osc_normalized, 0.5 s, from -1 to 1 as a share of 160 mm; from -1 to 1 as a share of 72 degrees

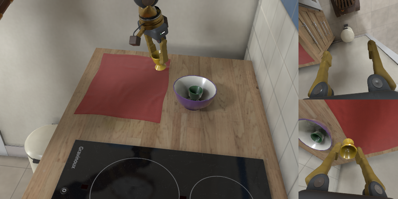R 409 -648 135, 16 -19 -97, 72 70 -1, 36. L 429 -42 249, 0 1 -100, 0 100 1, 100. Camera -428 -702 640, 77 7 -63, 11 -99 3

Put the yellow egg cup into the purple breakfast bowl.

[-0.432, -0.341, -0.105, -0.109, -0.113, -0.128, 0.41, 0.000, 0.000, 0.000, 0.000, 0.000, 0.000, -1.00]
